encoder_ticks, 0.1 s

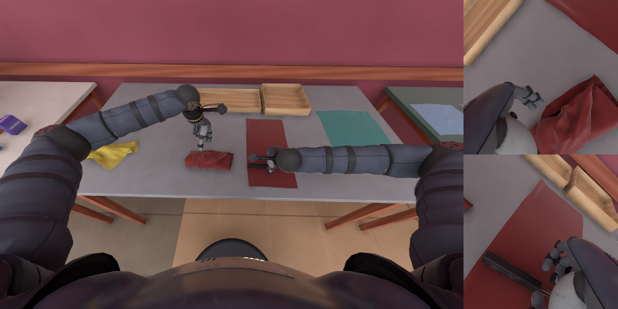R joints 72 47 -104 122 27 -74 95, 472 -157 21, 0 0 -100, 100 -8 0, 18, tips 17 24 107, 17 70 108, 6 44 74, -10 40 66, -22 39 60. L joints 74 33 -80 94 68 -85 50, 529 112 92, -42 7 -90, -89 15 43, 78, tips 15 0 124, 24 -93 126, 7 -94 125, -10 -40 66, -22 -39 60. Torso joints 683. Base. Head 0 54. Camera 123 0 584, 58 0 -81, 0 -100 0
2872,2584,869,3437,2352,1202,3127,18,17,24,107,17,70,108,6,44,74,-10,40,66,-22,39,60,2889,2420,1138,3117,2818,1084,2622,78,15,0,124,24,-93,126,7,-94,125,-10,-40,66,-22,-39,60,683,0,0,2048,2048,2667

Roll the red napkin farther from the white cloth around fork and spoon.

2895,2619,885,3474,2382,1203,3100,18,16,24,107,17,71,108,6,44,74,-10,40,66,-21,39,60,2889,2420,1138,3117,2818,1084,2623,78,15,0,124,24,-93,126,7,-94,125,-10,-40,66,-21,-40,60,683,0,0,2048,2047,2667
